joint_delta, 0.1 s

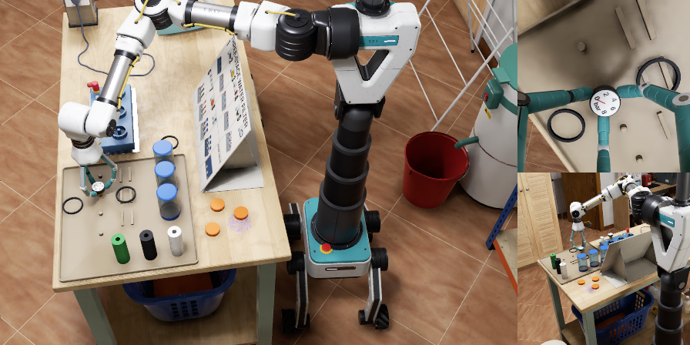R joints 85 114 -109 94 91 -66 -62, 161 -781 906, 0 0 -100, 76 65 0, 31, tips 0 -21 198, 20 12 199, -19 11 198. Torso joints 453. Base. Camera 1321 -378 2414, -62 4 -78, 5 100 1

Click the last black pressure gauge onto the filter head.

R508529537518495455491485t500522493i467481486m531483487 T502 B500500500
